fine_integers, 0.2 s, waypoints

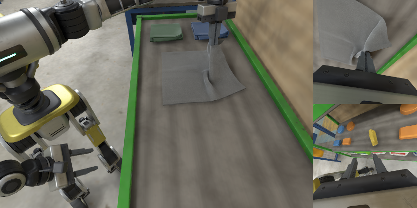R 303 20 914, 8 74 -66, 85 -40 -34, 46. L 367 557 1106, 17 -11 -98, 57 82 1, 4. Camera 637 2 1449, -48 46 -75, 72 69 -4
30350,2036,91362,-20925,-11244,-6056,4620,36728,55723,110635,8814,28067,-771,357

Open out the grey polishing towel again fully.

30345,2037,91364,-20929,-11244,-6062,4620,33083,52207,111325,8818,28080,-909,203
